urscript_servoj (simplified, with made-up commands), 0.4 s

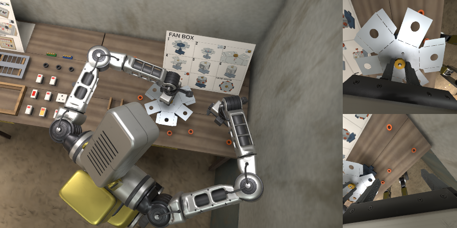R joints 117 39 -113 92 -70 84 52, 479 -199 242, 0 0 -100, -9 -100 0, 110. L joints 101 19 -108 90 -79 76 -15, 457 50 151, 0 0 -100, -99 -12 0, 29. Torso joints 439. Base. Camera 54 -214 1353, 28 17 -95, 61 -79 4
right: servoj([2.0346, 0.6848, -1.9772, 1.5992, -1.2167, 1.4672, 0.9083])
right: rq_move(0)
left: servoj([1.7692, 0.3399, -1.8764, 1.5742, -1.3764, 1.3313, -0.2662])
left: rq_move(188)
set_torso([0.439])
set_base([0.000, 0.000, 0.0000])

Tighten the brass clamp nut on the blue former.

right: servoj([2.0361, 0.6854, -1.9766, 1.5993, -1.2158, 1.4687, 0.9079])
left: servoj([1.7483, 0.3497, -1.8452, 1.5807, -1.4050, 1.3538, -0.9363])
left: rq_move(209)
set_base([0.000, 0.000, 0.0002])
